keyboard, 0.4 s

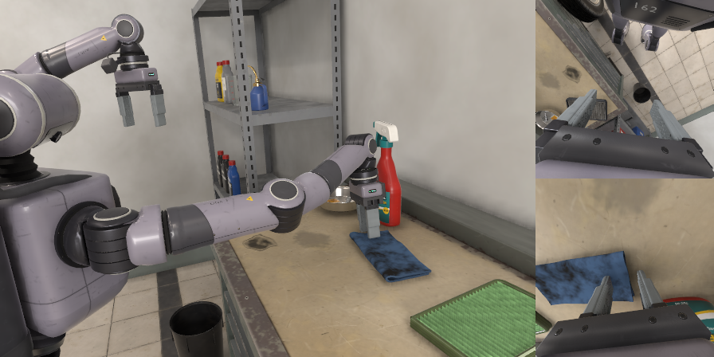R 224 398 823, 7 99 -13, -12 14 98, 44. L -312 96 887, 0 100 0, -89 0 45, 94. Camera 421, -2 29 96, 100 8 0

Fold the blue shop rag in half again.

R> f10
